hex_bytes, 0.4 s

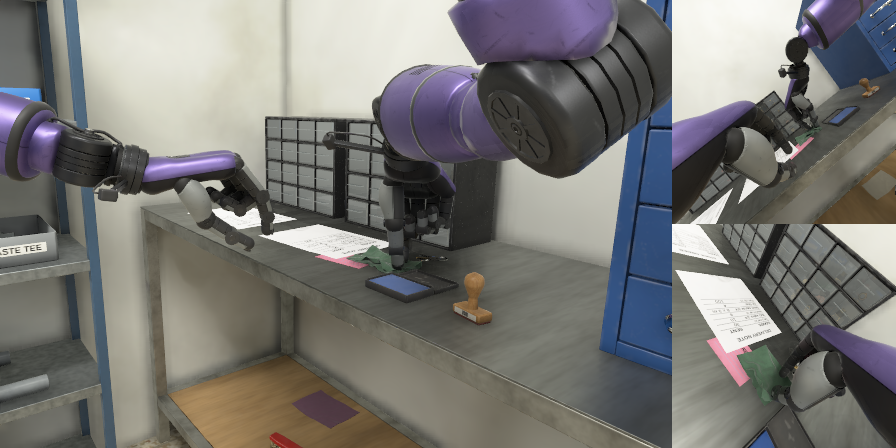R 142 300 1049, -1 100 1, 36 -1 93, 8, tips 27 59 217, 27 111 219, 11 76 128, -17 71 114, -37 68 103. L -160 242 1003, 53 81 26, -73 59 -35, 7, tips 26 -57 218, 36 -104 219, 3 -77 130, -17 -71 116, -37 -68 104. Camera 1207, 0 22 98, 100 -1 0

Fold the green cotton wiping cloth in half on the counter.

7F27FF7F3800800800F24800800800800800800800800800800800800800800800800800800800800800F42800800800800800800800800800800800800800800800
